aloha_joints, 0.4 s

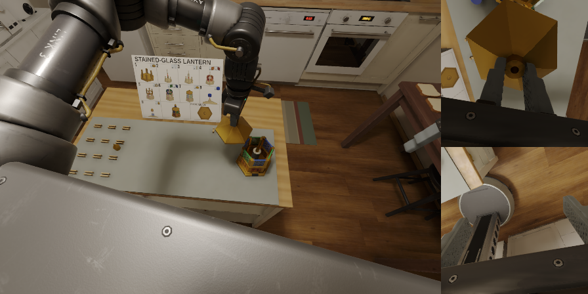R joints -26 135 30 127 -60 28 157, 404 -378 433, 0 0 -100, 0 -100 0, 110. L joints 103 8 -111 97 -70 11 -98, 507 70 274, 0 1 -100, -99 11 0, 22. Torso joints 870. Base. Head 15 59. Camera 116 17 750, 49 13 -86, 26 -97 0
[1.805, 0.141, -1.939, 1.694, -1.218, 0.193, -1.708, 0.20, -0.447, 2.360, 0.519, 2.221, -1.055, 0.492, 2.737, 1.00, 0.870, 0.000, 0.000, 0.000, 0.260, 1.033]

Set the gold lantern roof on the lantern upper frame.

[1.810, -0.078, -1.899, 1.499, -1.245, 0.264, -1.672, 0.01, -0.447, 2.361, 0.520, 2.222, -1.055, 0.492, 2.739, 1.00, 0.871, 0.000, 0.000, 0.000, 0.258, 1.033]
